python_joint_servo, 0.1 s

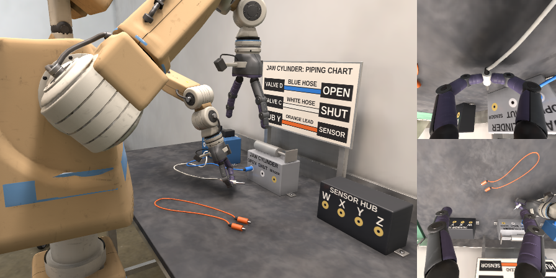R joints 135 -8 -114 65 -84 51 66, 404 -67 290, 0 0 -100, 0 100 0, 126, tips 0 -74 146, 0 74 147. L joints 96 20 -113 89 -48 -7 29, 493 116 27, 30 -25 -92, 64 77 0, 10, tips 0 14 129, 0 -12 130. Torso joints 479. Base. Camera -28 -675 426, 46 85 -25, 88 -48 1
right.servo_j([2.362, -0.141, -1.990, 1.142, -1.469, 0.896, 1.160])
right.gripper.move(0.126)
right.move_thumb(0.000, -0.074, 0.146)
right.move_index(0.000, 0.074, 0.147)
left.servo_j([1.675, 0.346, -1.979, 1.556, -0.842, -0.122, 0.514])
left.gripper.move(0.010)
left.move_thumb(0.000, 0.014, 0.129)
left.move_index(0.000, -0.012, 0.130)
torso.move(0.479)
base.move(0.000, 0.000, 0.000)

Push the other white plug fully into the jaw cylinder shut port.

left.servo_j([1.671, 0.302, -1.953, 1.535, -0.906, -0.175, 0.669])
left.gripper.move(0.000)
left.move_thumb(0.000, 0.009, 0.126)
left.move_index(0.000, -0.002, 0.125)
